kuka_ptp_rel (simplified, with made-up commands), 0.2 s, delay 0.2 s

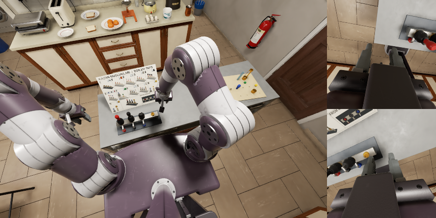R joints -15 1 49 107 -34 11 59, 389 -123 1058, 24 -4 -97, -20 -98 0, 33. L joints 26 32 4 118 0 26 -27, 380 347 1070, 0 0 -100, 0 -100 0, 44. Torso joints 858. Base. Camera 4 -17 1714, 45 -13 -89, -27 -96 0

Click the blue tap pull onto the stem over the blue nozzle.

R: PTP_REL {A1 0.11, A2 -0.01, A3 0.05, A4 0.01, A5 -0.08, A6 -0.07, A7 -0.02}
